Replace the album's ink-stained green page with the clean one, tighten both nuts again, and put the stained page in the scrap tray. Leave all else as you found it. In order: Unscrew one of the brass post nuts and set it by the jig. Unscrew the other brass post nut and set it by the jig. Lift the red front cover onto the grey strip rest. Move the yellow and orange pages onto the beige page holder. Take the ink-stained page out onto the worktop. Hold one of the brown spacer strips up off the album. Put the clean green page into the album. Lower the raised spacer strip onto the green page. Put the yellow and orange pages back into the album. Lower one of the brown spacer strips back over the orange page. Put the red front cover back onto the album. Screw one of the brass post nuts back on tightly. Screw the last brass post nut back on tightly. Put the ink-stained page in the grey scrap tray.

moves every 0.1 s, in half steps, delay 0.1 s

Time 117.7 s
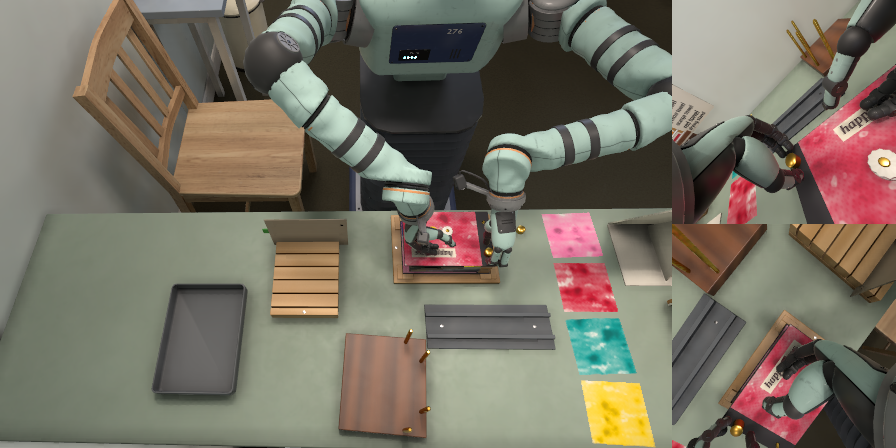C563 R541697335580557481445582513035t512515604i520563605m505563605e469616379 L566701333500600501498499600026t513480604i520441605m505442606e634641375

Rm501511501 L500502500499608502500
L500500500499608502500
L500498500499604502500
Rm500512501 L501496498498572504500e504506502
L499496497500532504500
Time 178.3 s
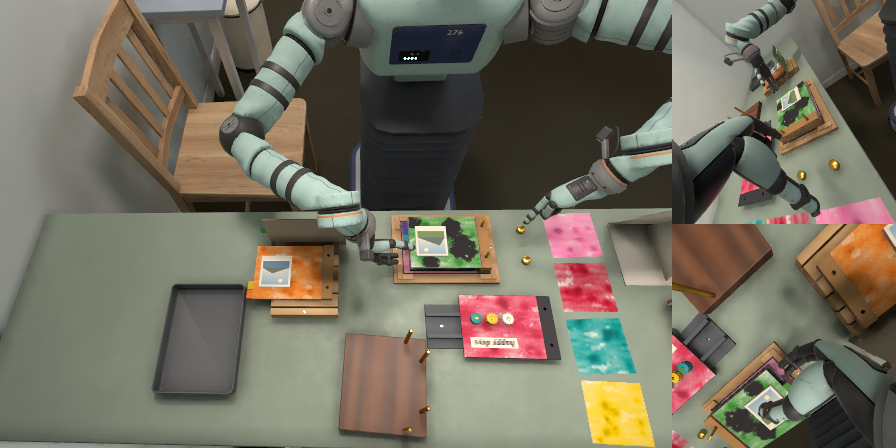C563 R521699332590543498457590501050t513508605i520571605m505571605e442669387 L595690348500600501594500534060t513510603i513411604m505464563e667638406

R508530529
R512520524
R519506516
R523498512e509494491
R521492511e505478487
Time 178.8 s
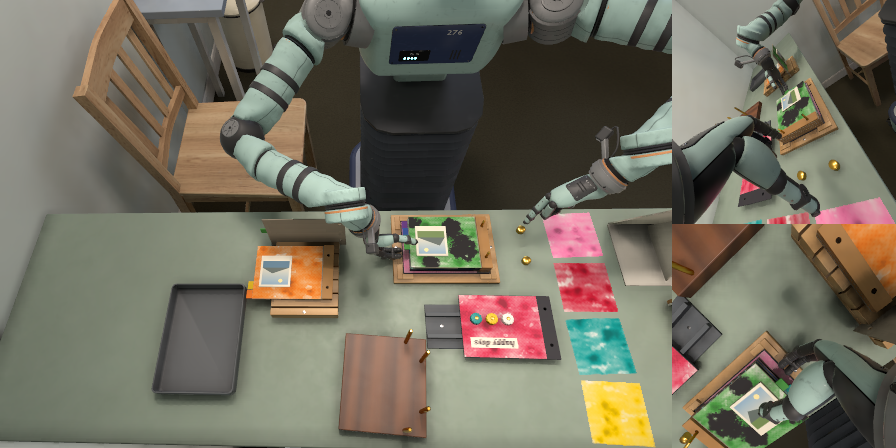C563 R524705338590543498457590501050t513508605i520571605m505571605e441673389 L595689348500600501594500534060t513510603i513411604m505464563e667638406

R512482508e499466488
R504472505e497460489
R510470507499506493500e490444493
R518476514498514486500t500502500i500497500m500497500e483428498
R519484521497520480500t500503500i500498500m500498500e480412503
